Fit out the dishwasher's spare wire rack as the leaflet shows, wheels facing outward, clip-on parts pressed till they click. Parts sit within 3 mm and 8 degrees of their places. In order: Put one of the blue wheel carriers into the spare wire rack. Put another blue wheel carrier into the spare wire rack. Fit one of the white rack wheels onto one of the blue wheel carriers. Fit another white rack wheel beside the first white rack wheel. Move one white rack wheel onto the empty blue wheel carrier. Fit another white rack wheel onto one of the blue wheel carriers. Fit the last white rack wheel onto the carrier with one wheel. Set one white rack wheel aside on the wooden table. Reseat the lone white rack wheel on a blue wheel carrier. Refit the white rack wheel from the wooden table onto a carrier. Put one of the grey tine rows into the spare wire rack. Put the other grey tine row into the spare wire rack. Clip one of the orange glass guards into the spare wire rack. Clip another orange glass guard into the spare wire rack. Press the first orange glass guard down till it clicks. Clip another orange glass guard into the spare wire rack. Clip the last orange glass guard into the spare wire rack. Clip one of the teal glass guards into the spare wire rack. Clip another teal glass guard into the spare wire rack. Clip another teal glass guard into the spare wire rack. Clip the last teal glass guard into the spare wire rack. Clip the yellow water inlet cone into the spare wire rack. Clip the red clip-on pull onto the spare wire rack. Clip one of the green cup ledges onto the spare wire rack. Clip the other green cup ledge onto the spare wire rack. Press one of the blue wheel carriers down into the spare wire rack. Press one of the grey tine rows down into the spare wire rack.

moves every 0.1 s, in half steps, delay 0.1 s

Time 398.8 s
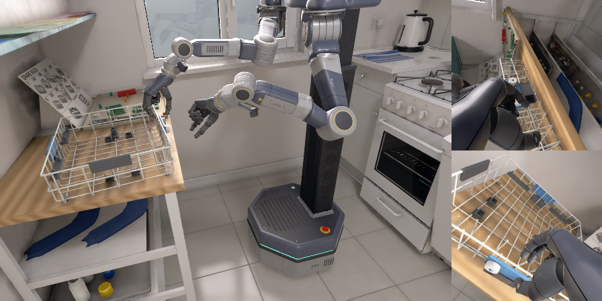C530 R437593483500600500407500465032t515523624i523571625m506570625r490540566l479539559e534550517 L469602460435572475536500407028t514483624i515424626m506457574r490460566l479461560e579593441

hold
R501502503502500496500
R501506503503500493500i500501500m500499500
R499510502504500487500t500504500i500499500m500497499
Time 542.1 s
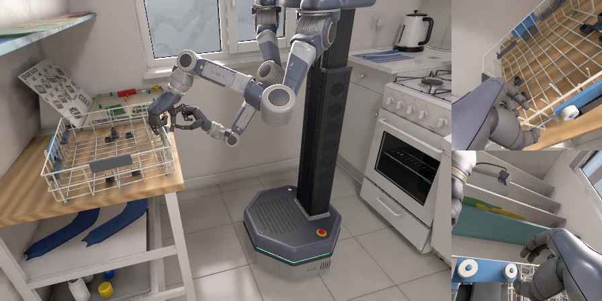C530 R449607498405498467488409540035t515522624i524572626m507572625r490541564l478539558e544576521 L444597459500600500594500535021t515478624i515428626m506456576r490460566l478461560e533571428

R550500520r500499501e549502504 L498448504
R545500517r500499501e550508511 L500454504
R535500515e536504508 L503464504
R525498512e520500505 L503472504
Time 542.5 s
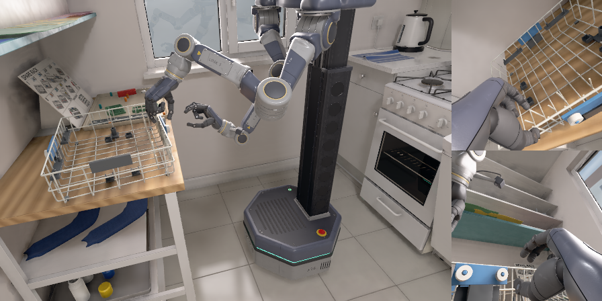C530 R460607502406498467488409540035t515522624i524572626m507572625r490540566l478539559e555576522 L443587459500600500594500535021t515478624i515428626m507456574r490460566l478461560e529566428

R513500506
L501496503
hold
hold
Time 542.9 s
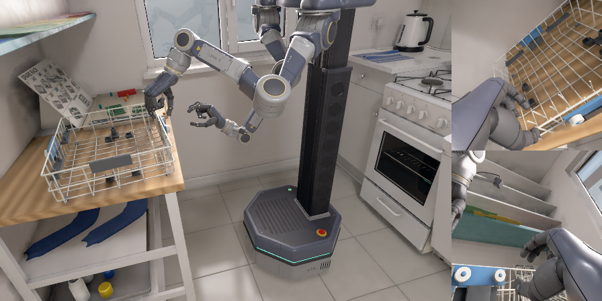C530 R462607503405498468488409541035t515522624i524572626m507572625r490540566l478539559e558576523 L444584459500600500594500535021t515478624i515428626m507456574r490460566l478461560e528564427

hold
hold
R503498504
R505496504
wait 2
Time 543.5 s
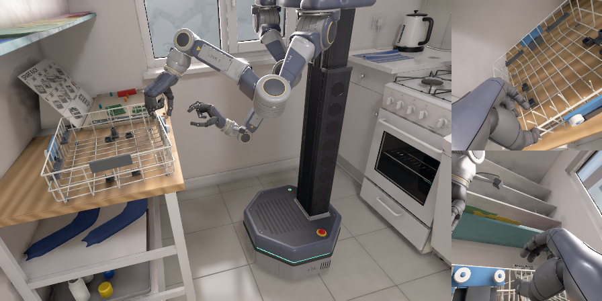C530 R462607503405498467488409541035t515522624i524572626m507572625r490540566l478539559e558576523 L444584459500600500594500535021t515478624i515428626m507456574r490460566l478461560e528564427

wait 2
R496498505499498502500
R489492510500496504500
R482488518500494509500
R476484526500492513500
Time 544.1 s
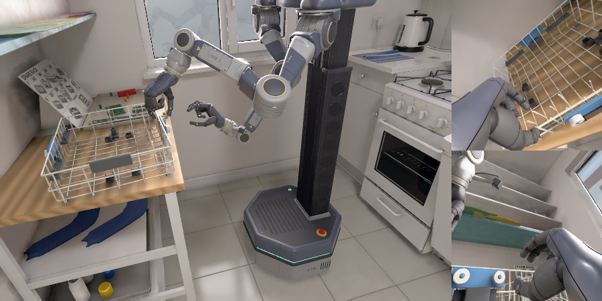C530 R461606504406496466489409540035t515522624i524572626m507572625r490540566l478539559e558576523 L444585459500600500594500535021t515478624i515428626m507456574r490460566l478461560e528564427

R470478530501490516500
R466474535503486517500e479534525
R465472541505482518500e477542533
R468470544506478520500e473544538
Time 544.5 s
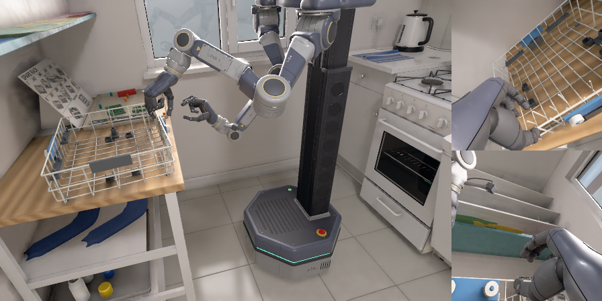C530 R455601509410486459496408539035t515522624i524572626m507572625r490540566l478539559e553582527 L444585459500600500594500535021t515478624i515428626m507456574r490460566l478461560e528564427

R469470545508474520500e468544543
R474472545510470516500e469546550
R482476542514466513500e471546559
R491482542517462510500e474546567
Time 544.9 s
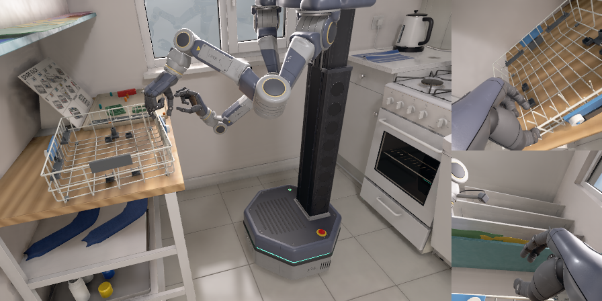C530 R448595518422478441502405533035t515522624i524572626m507572625r490540566l478539559e547591536 L444585459500600500594500535021t515478624i515428626m507456574r490460566l478461560e528565427

R501488540520460505500e480544575
R510500538521458499500e486542580
R520512536522456491500e491538587
R532524535527454482500e502532592
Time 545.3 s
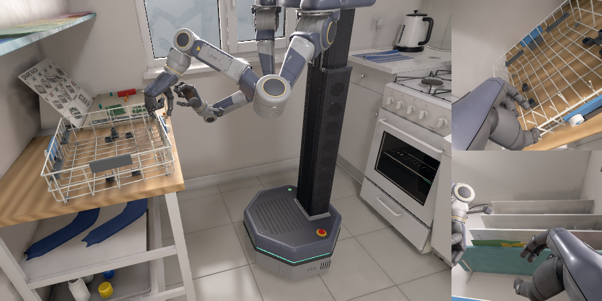C530 R448593525445486418498402518035t515522624i524572626m507572625r490540566l478539559e543601552 L444585459500600500594500535021t515478624i515428626m507456574r490460566l478461560e528564427

R544536532528454474500e512526595
R556548531527456466500e522520593
R568558533527458458500e534512592
R582566533527460449500e544502588
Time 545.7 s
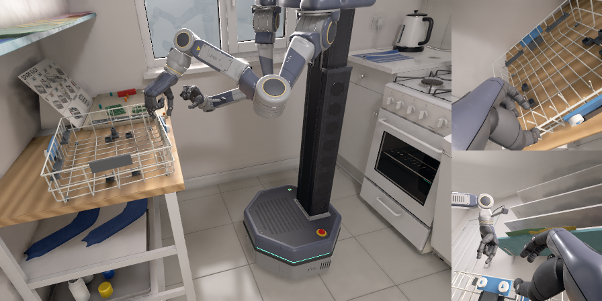C530 R458602532476512404477403494035t515522624i524572626m507572625r490540566l478539559e546607573 L444585459500600500594500535021t515478624i515428626m507456574r490460566l478461560e528565427

R594568532523462442500e551494582
R607568527521466437500e560486573
R618564523520468432500e567480563
R626558520516474430500e571474554
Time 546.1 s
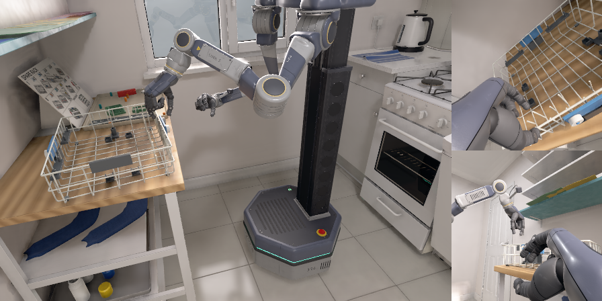C530 R479618538514532406445424466035t515522624i524572626m507572625r490540566l478539559e558606592 L444584459500600500594500535021t515478624i515428626m507456574r490460566l478461560e528564427

R630550511512476428500e574468545
R633538504511478427500e572464535
R631526499507482430500e572460526
R628514493504486431500e569458518
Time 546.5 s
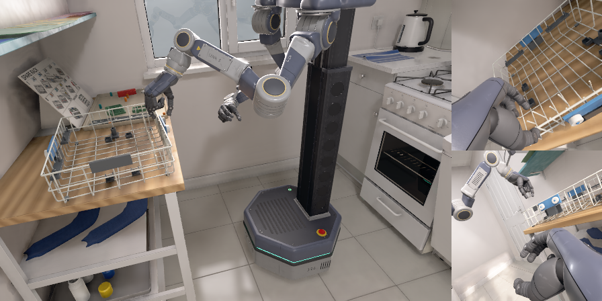C530 R509628541546524415422466448035t515522624i524572626m507572625r490540566l478539559e575599603 L444584459500600500594500535021t515478624i515428626m507456574r490460566l478461560e528564427

R621502485501488434500e565458512
R612492479498488439500e558458504
R603486474496490443500e552458498
R591480473495492446500e546460496
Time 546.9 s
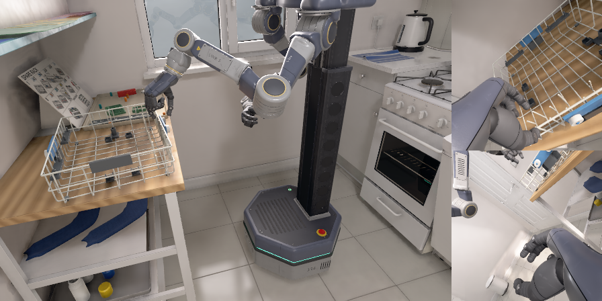C530 R536628538560497420420507440035t515522624i524572626m507572625r490540566l478539559e590589605 L444584459500600500594500535021t515478624i515428626m507456574r490460566l478461560e528564427

R577474473494494453500e541464493
R566472474494496462500e535468492 L502498501
R554474475495496469500e528472492
R541478480495496473500e521478493
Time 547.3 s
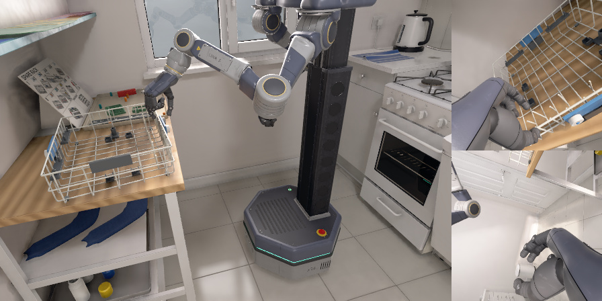C530 R553622532558472423430532436035t515522624i524572626m507572625r490540566l478539559e599581604 L444584459500600500594500535021t515478624i515428626m507456574r490460566l478461560e528564427

R529482485496498480500e516484494
R520488490497498488500e511488496
R511494496
R504498500499500497500
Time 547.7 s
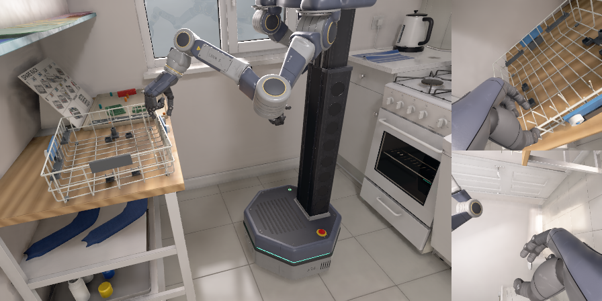C530 R560618528554461425437541434035t515522624i524572626m507572625r490540566l478539559e603577602 L444584459500600500594500535021t515478624i515428626m507456574r490460566l478461560e528564427

hold
hold
L499498521502498501500
L495496547504498502500t500501500
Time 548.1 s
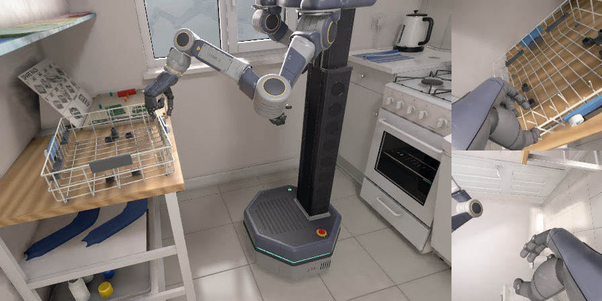C530 R560617528553460425438542434035t515522624i524572626m507572625r490540566l478539559e603576602 L444584459500600500594500535021t515478624i515428626m507456574r490460566l478461560e528564427

L492496572507496503500e470498525
L488498590511494505500e461498535
L487498596511494505500e459502543
L487498596511496505500t500501500i500499500e460502545
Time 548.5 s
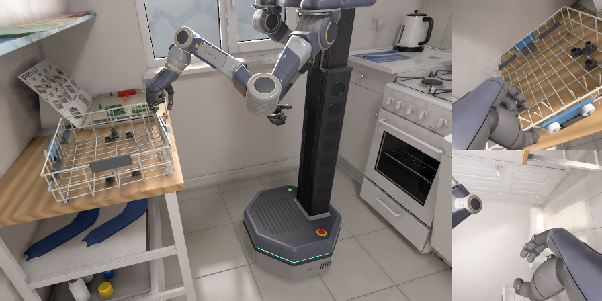C530 R560618528553460425438541434035t515522624i524572626m507572625r490540566l478539559e603576602 L441584474497600506592500538021t515478624i515428626m507456574r490460566l478461560e522564433

L487500596511496505500e461502548
L489502597513494506500t500501500e464502552
L489500597513494506500e465500554
L489498597511496505500t500501500i500499500e466498557
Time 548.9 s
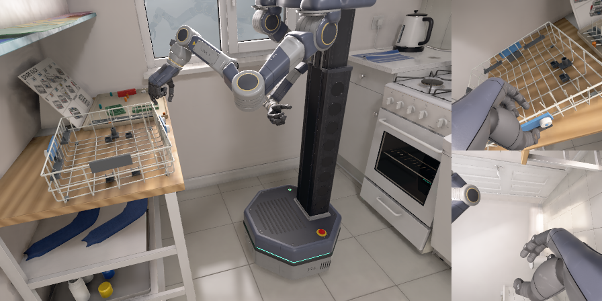C530 R560618528553460425438541434035t515522624i524572626m507572625r490540566l478539559e603576602 L438584495493599514591500542022t515479624i515427626m507456574r490460566l478461560e513565444

L487498596510496507500e469498560
L485498595512494508500t500501500e470496561
L485500595513494506500e474494563
L486500593511496505500t500501500i500499500e476492564
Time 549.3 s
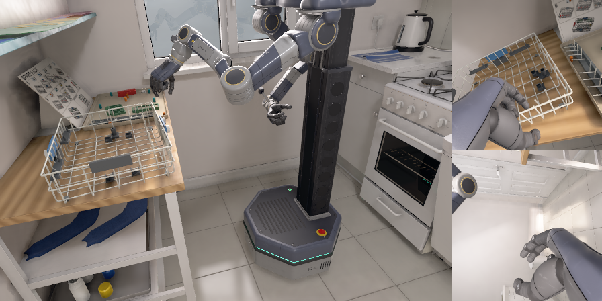C530 R560618528553460425438541433035t515522624i524572626m507572625r490540566l478539559e603577602 L435584516488597522589501545024t515480624i515426626m507456574r490460566l478461560e506564457

L489498574509496504500e484492552
L493496552507498503500e489494537
L499496526
L501498507
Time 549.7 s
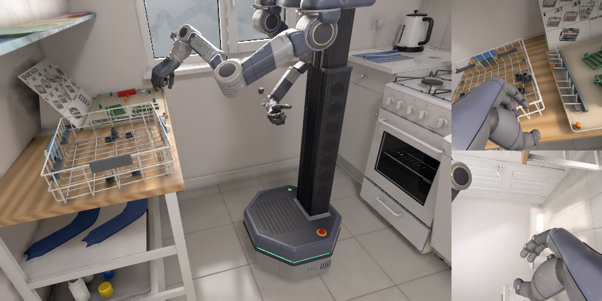C530 R560617529553460425438541433035t515522624i524572626m507572625r490540566l478539559e603576602 L432584533485595528588500548025t515480624i515426626m507456574r490460566l478461560e502562468

hold
hold
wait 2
L504500497
L503500495
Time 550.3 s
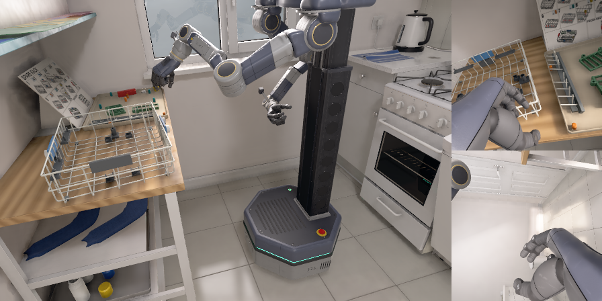C530 R560618528553460425438541433035t515522624i524572626m507572625r490540566l478539559e603576602 L431584534485595528588500548025t515481624i515425626m507456574r490460566l478461560e502562469

hold
hold
hold
B502498499
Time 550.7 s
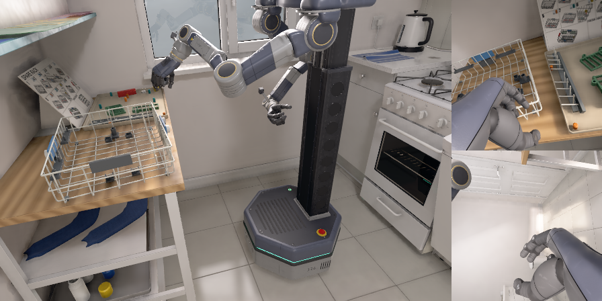C530 R560618528553460425438541433035t515522624i524572626m507572625r490540566l478539559e603576602 L431584533485595528588500548025t515481624i515425626m507456574r490460566l478461560e502562468

B507493495
B514486488
B522478482
B529470477
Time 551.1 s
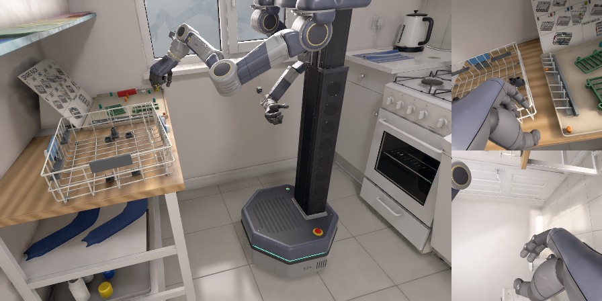C530 R556617531552461424436541435035t515522624i524572626m507572625r490540566l478539559e601576604 L427584539485595529589500545025t515481624i515425626m507456574r490460566l478461560e498562472

B534464472
B538460468
B542456465
B545453464
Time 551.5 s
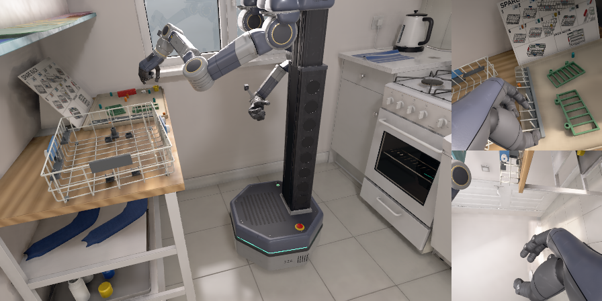C530 R536618546545460420431541441035t515522624i524572626m507572625r490540566l478539559e589577613 L409584566488595530593500537025t515481624i515425626m507456574r490460566l478461560e475562490

B546451463
B545452462
B544453463
B542456465
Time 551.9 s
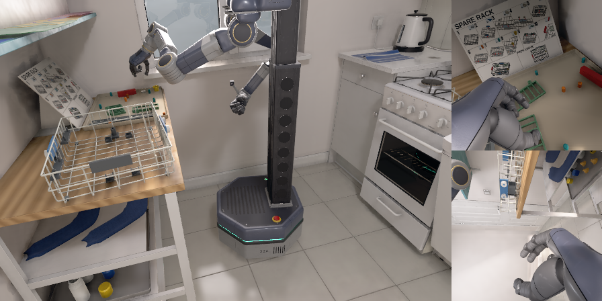C530 R513618567535460415425541449035t515522624i524572626m507572625r490540566l478539559e574577628 L389584601492595531596500527025t515481624i515425626m507456574r490460566l478461560e447562518

B539460468
B534465472
B528471477
B521478483
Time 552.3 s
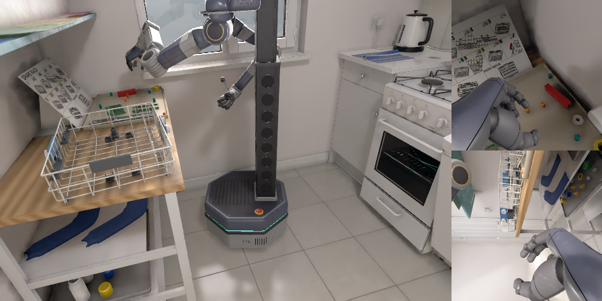C530 R497618586527460412420541456035t515522624i524572626m507572625r490540566l478539559e562576641 L376584632495595531598500517025t515481624i515425626m507456574r490460566l478461560e425562545

B514485488
B507492494
hold
hold
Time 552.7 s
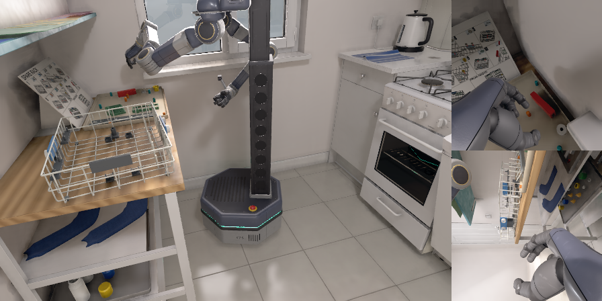C530 R492618593525460412419541459035t515522624i524572626m507572625r490540566l478539559e558576647 L373584642496595532599500515025t515481624i515425626m507456574r490460566l478461560e417562556

hold
hold
hold
hold
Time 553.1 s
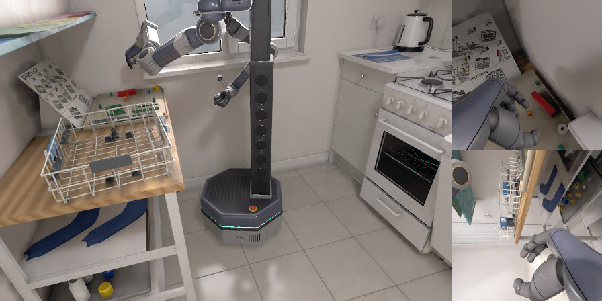C530 R492617592525460412419541459035t515522624i524572626m507572625r490540566l478539559e558576647 L373584641495595532599500515025t515481624i515425626m507456574r490460566l478461560e417562556

L503498499
hold
hold
L504512502502496501500i500501500
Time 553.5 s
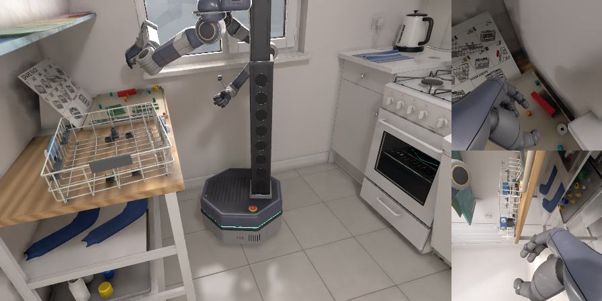C530 R492618592525460412419541459035t515522624i524572626m507572625r490540566l478539559e558576647 L373584641495595532599500515025t515481624i515425626m507456574r490460566l478461560e417562556

L505528504504492502500t500499500i500502499
L507546508508490502500i500502500
L507556508510486503500i500501500
L507560508510484503500t500495499i500505499m500500499r500500499
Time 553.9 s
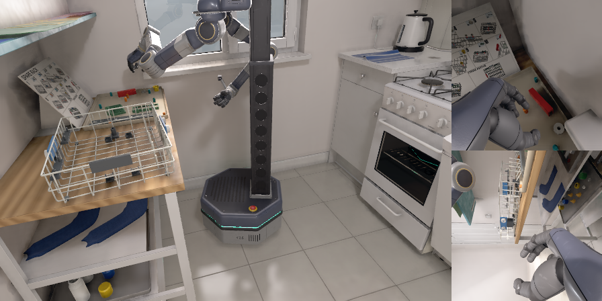C530 R492618592525460412419541459035t515522624i524572626m507572625r490540566l478539559e558576647 L374592643493593535598500521023t515480624i515427625m507456574r490460566l478461560e419566556

L506560510507486503500t500498500i500501500m499500500r500499500e515526505
L501558516504492502500t501495499i501506499m500500499r500500499
L493556523t500501501i500498501m500500501r500500501
L491556527i500498500
